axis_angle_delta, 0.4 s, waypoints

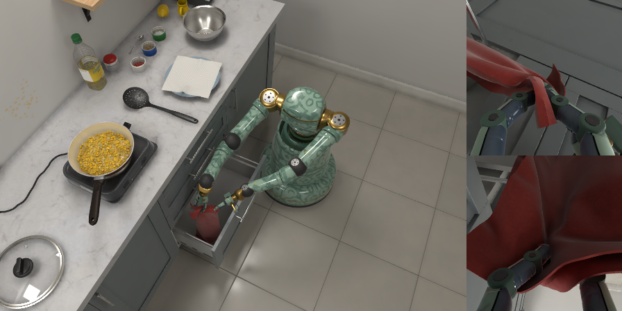R 691 -261 562, 49 -5 -87, -15 98 -14, 0, tips 0 0 96, 0 7 99. L 656 -193 571, 75 -58 -33, 40 0 92, 0, tips 0 2 96, 0 -5 97. Camera 1258 266 2193, -47 -27 -84, -45 89 -3

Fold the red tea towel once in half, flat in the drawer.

right position: 0.7 0.0 0.1; rotation: -0.39 -0.39 0.83 4.0; thumb: 0.0 1.9 -1.4; index: 0.0 -3.3 -2.5
left position: 0.5 -0.1 0.1; rotation: 0.28 -0.96 0.00 0.7; gripper: 0.0; thumb: 0.0 -1.7 -1.1; index: 0.0 2.4 -1.6
